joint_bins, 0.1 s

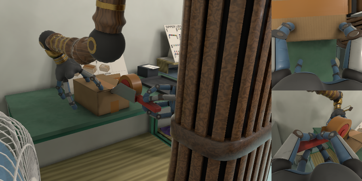R joints 1 -39 -4 81 117 -67 -21, 228 27 937, 54 84 3, 71 -44 -56, 18, tips 0 -17 175, 13 -2 174, -14 20 175, -26 5 176. L joints 15 5 -12 87 27 -94 39, 560 150 906, -3 -44 -90, -75 -59 31, 190, tips 0 104 179, 105 0 179, 0 -105 179, -105 0 179. Torso joints 658. Base. Camera -439 622 1296, 73 -59 -33, -63 -78 1

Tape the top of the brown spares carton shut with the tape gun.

128 130 128 125 128 128 128 3 128 128 128 128 128 128 128 128 128 128 128 128 128 128 128 128 128 128 128 228 128 128 128 128 128 128 128 128 128 128 128 128 128 128 128 128
